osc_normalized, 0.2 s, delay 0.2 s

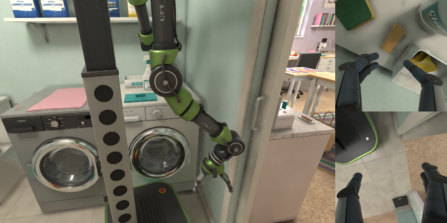R 254 -286 671, 7 -3 -100, 94 -34 8, 126, tips 0 -75 146, 12 74 147, -12 74 147. L 294 732 962, 7 11 -99, -97 -22 -10, 53, tips 0 36 146, 12 -35 147, -12 -35 147. Base. Camera -101 -761 1282, 29 87 -41, 95 -33 -2

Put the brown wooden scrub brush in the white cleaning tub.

[0.002, 0.000, -0.001, 0.000, 0.000, 0.000, -1.00, 0.000, 0.000, 0.000, 0.000, 0.000, 0.000, 0.000, 0.000, 0.000, 0.030, -0.044, -0.050, -0.031, 0.093, -0.194, 0.15, 0.000, 0.000, 0.000, 0.000, 0.000, 0.000, 0.000, 0.000, 0.000, 0.000, 0.000, 0.000]
